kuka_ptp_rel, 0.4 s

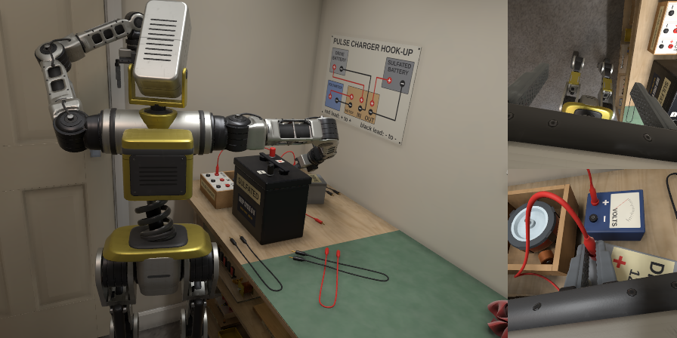R joints 97 83 -130 65 -12 41 90, 472 -569 140, 70 32 -64, 42 -91 0, 11. L joints 123 21 -81 82 120 -113 69, 398 71 483, 0 0 -100, 0 -100 0, 110. Torso joints 442. Base. Camera -1110 -7 754, 91 -22 -35, -20 -98 7

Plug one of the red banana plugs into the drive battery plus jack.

R: PTP_REL {A1 -0.90, A2 -0.66, A3 0.07, A4 -1.17, A5 1.66, A6 0.61, A7 -0.93}
R: GRIP(30.4)
L: PTP_REL {A1 -0.08, A2 -0.32, A3 -0.11, A4 -0.36, A5 -0.12, A6 0.01, A7 -0.12}
